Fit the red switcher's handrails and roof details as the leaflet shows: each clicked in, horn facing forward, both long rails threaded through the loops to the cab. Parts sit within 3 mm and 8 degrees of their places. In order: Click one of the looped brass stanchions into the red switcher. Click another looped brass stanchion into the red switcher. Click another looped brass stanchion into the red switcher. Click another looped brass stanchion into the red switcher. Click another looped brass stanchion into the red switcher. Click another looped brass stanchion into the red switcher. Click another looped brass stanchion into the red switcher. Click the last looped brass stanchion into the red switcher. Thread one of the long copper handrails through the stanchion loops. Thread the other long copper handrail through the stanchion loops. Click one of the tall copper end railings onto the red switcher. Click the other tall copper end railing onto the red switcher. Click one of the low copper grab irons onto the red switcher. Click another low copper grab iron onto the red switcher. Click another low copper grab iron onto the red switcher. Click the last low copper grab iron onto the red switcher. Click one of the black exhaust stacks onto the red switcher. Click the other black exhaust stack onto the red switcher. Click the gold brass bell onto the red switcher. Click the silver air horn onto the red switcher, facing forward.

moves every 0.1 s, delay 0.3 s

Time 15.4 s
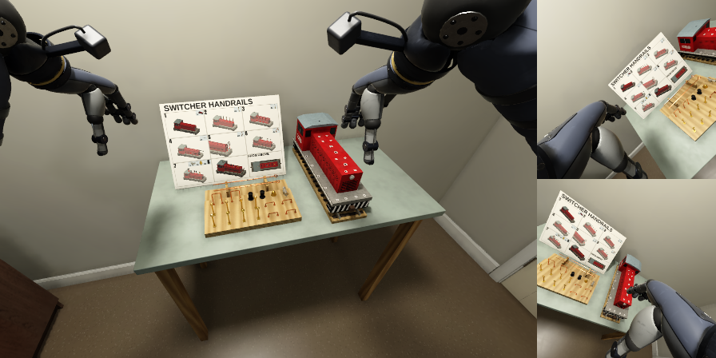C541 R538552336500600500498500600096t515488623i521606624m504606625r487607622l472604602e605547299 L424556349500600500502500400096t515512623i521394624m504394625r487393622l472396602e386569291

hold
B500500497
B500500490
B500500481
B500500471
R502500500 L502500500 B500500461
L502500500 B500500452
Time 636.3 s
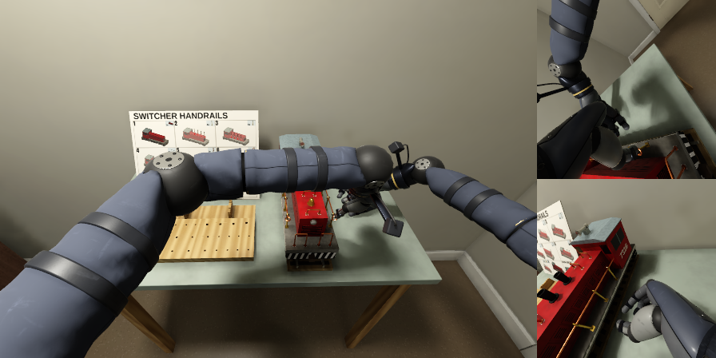C541 R556623370426559469484529594004t515532625i516560625m506543574r490540566l479539559e615580285 L548611343464590526410474465018t515476624i515430625m506456574r490460566l479461560e465556311

hold
hold
hold
hold
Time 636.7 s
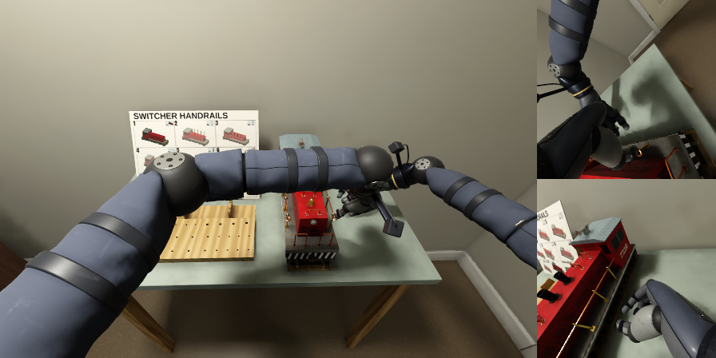C541 R556623370426559469484529594004t515532625i516560625m506543574r490540566l479539559e615580285 L548611343464590526410474465018t515476624i515430625m506456574r490460566l479461560e465556311

hold
hold
hold
L500501500
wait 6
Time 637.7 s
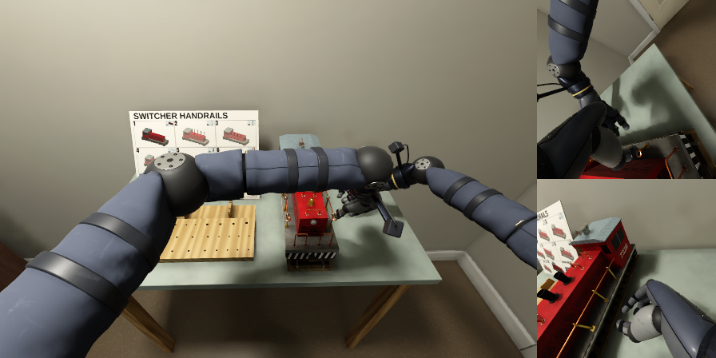C541 R556623370426559469484529594004t515532625i516560625m506543574r490540566l479539559e615580285 L548611343464590526410474465018t515476624i515430625m506456574r490460566l479461560e465557311

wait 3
L500499499
L500497499
L500496500
L499494500
L498492500
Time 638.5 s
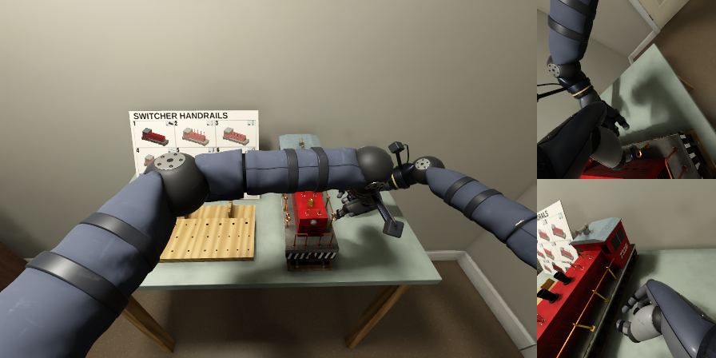C541 R556623370426559469484529594004t515532625i516560625m506543574r490540566l479539559e615580285 L548610343464590526410474465018t515476624i515430625m506456574r490460566l479461560e465556311

L498488500
L498486499
L497486498
L496487498
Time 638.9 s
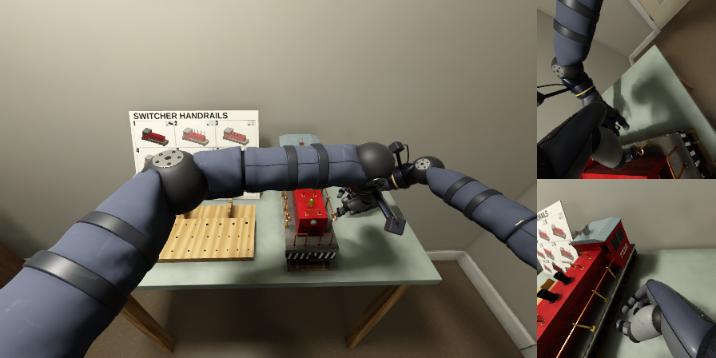C541 R556623370426559469484529594004t515532625i516560625m506543574r490540566l479539559e615580285 L548608343464589526410474465018t515476624i515430625m506456574r490460566l479461560e464555311

L497490500
L499494500
hold
L500500500
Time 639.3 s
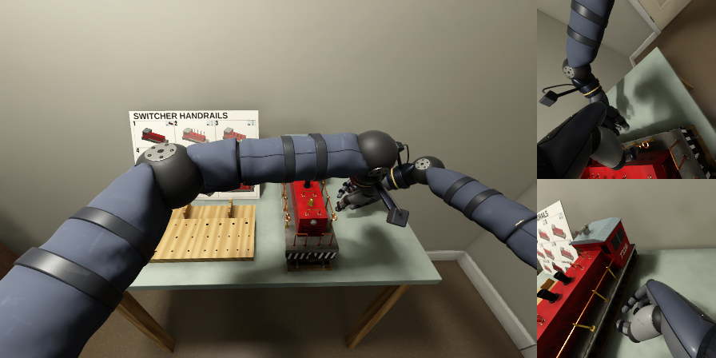C541 R556623370426559469484529594004t515532625i516560625m506543574r490540566l479539559e615580285 L547602342464590526410474465018t515476624i515430625m506456574r490460566l479461560e463552312

hold
hold
hold
hold
hold
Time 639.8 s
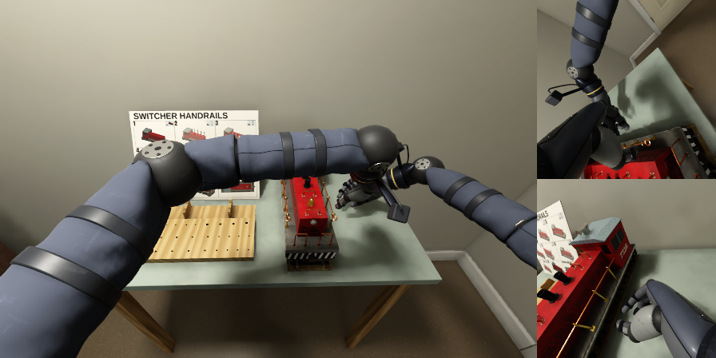C541 R556623370426559469484529594004t515532625i516560625m506543574r490540566l479539559e615580285 L546601343464590526410474465018t515476624i515430625m506456574r490460566l479461560e463552312

L501503500
L501506500
L502510500
L503514500
L503515500
L502513500
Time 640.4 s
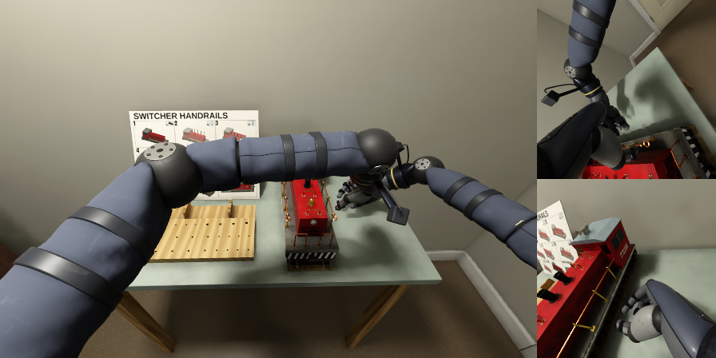C541 R556623370426559469484529594004t515532625i516560625m506543574r490540566l479539559e615580285 L547604343464589526410474465018t515476624i515430625m506456574r490460566l479461560e463553312

L501510501
L500506501
L500504500
L500503499
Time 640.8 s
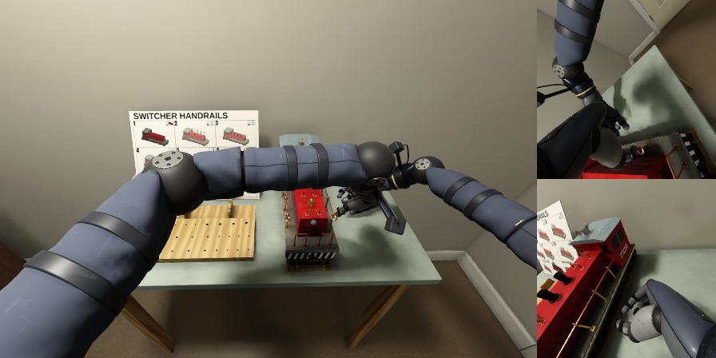C541 R556623370426559469484529594004t515532625i516560625m506543574r490540566l479539559e615580285 L548609343464589526410474465018t515476624i515430625m506456574r490460566l479461560e465557311

hold
L500501500
hold
hold
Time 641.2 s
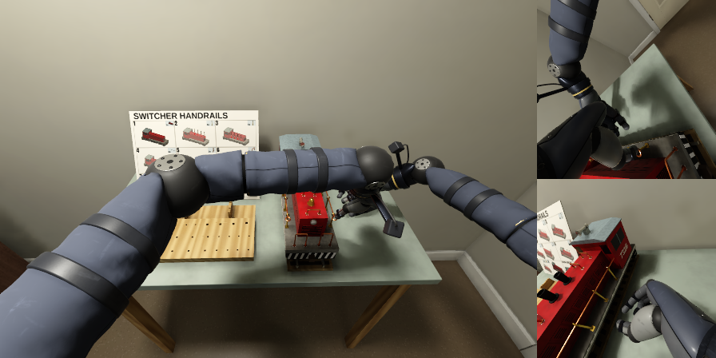C541 R556623370426559469484529594004t515532625i516560625m506543574r490540566l479539559e615580285 L548611343464590526410474465018t515476624i515430625m506456574r490460566l479461560e465557311

hold
hold
hold
hold
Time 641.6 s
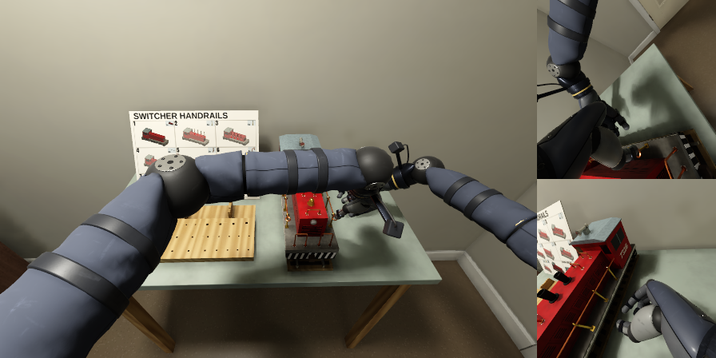C541 R556623370426559469484529594004t515532625i516560625m506543574r490540566l479539559e615580285 L548611343464590526410474465018t515476624i515430625m506456574r490460566l479461560e465557311

hold
hold
hold
hold
